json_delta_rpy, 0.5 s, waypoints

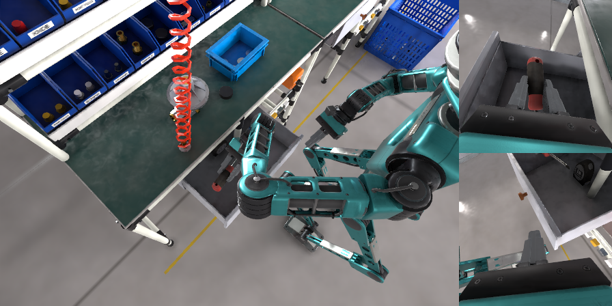R 274 73 131, 17 73 -67, 96 -27 -6, 0. L 419 362 125, 1 79 -61, 100 -1 1, 31. Camera 244 586 944, 24 -32 -91, -74 -67 4

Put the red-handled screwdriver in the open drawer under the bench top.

{"right": {"position": {"x": -2.8, "y": 12.5, "z": -57.9}, "rotation": {"roll": 1.0, "pitch": -3.7, "yaw": -4.2}}, "left": {"position": {"x": -1.5, "y": -4.7, "z": -88.2}, "rotation": {"roll": -0.4, "pitch": 0.2, "yaw": 0.5}, "grip": 0.00}}
